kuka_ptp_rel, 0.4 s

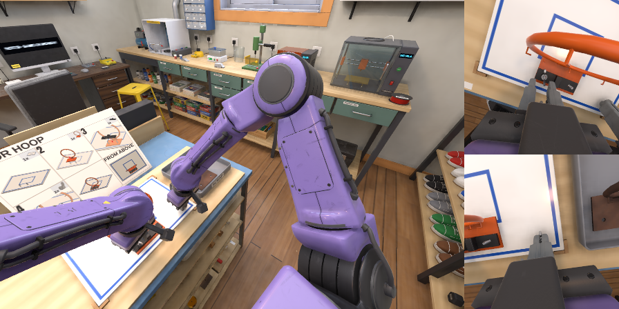R joints 142 19 16 114 -53 -27 46, 514 -203 44, 29 7 -96, 22 -97 0, 3. L joints 133 -11 45 94 -40 -60 117, 478 -36 72, 26 13 -96, 40 -92 -1, 24. Torso joints 680. Base. Camera 111 -60 606, 55 -53 -64, -70 -72 0

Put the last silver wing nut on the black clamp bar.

R: GRIP(0.0)
L: PTP_REL {A1 -1.09, A2 -0.40, A3 -0.87, A4 -1.79, A5 0.39, A6 -0.03, A7 -0.43}
